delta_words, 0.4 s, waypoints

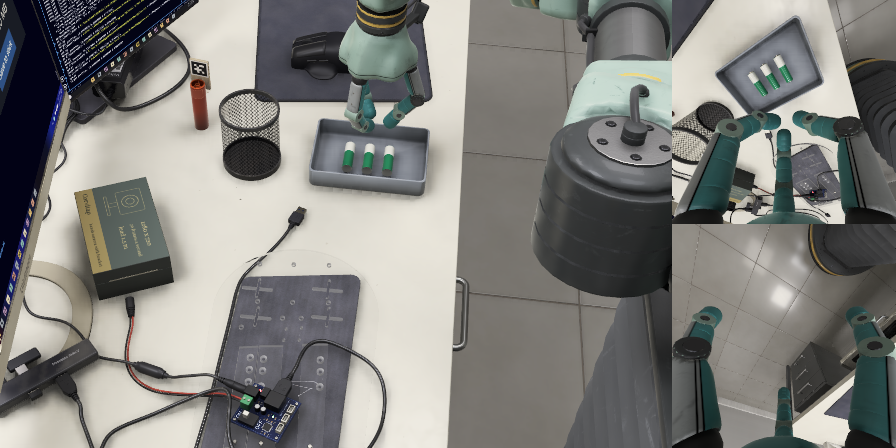R 687 670 873, 0 100 0, -99 0 12, 142, tips 0 -82 147, 71 41 147, -71 41 147. L 68 845 954, 0 100 -1, 99 0 -11, 14, tips 0 20 144, 11 -6 144, -11 -6 143. Camera 1708, 2 74 67, 100 -2 0

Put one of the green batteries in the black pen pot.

R right 0 L right 27 down 60 away 40 tipaway 0 open 13t500502502i508496503m492496503
